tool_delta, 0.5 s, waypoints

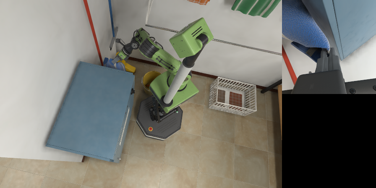R -126 1123 693, -66 72 -20, -26 -47 -84, 4. Camera 2282, 6 93 37, 100 -6 0

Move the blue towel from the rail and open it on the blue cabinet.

R530577544528503478497
